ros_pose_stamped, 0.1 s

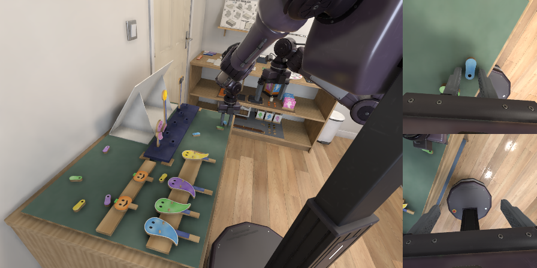R 375 -37 1039, 0 0 -100, 0 -100 0, 110. L 531 58 817, 0 0 -100, -26 -97 1, 30. Base. Camera -296 553 1383, 75 -33 -57, -33 -94 11
right_pose: {position: {x: 0.3745, y: -0.0374, z: 1.0393}, orientation: {x: 1.000, y: 0.000, z: -0.001, w: 0.001}}
right_gripper: {position: 0.1100}
left_pose: {position: {x: 0.5310, y: 0.0583, z: 0.8168}, orientation: {x: 0.992, y: -0.129, z: -0.001, w: 0.003}}
left_gripper: {position: 0.0305}
base: {forward: 0.0000, left: 0.0000, turn_left: 0.000}

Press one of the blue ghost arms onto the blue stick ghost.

right_pose: {position: {x: 0.3743, y: -0.0374, z: 1.0394}, orientation: {x: 1.000, y: 0.000, z: -0.001, w: 0.000}}
left_pose: {position: {x: 0.5315, y: 0.0582, z: 0.8167}, orientation: {x: 0.992, y: -0.129, z: -0.001, w: 0.002}}
left_gripper: {position: 0.0014}
base: {forward: 0.0001, left: 0.0001, turn_left: 0.000}
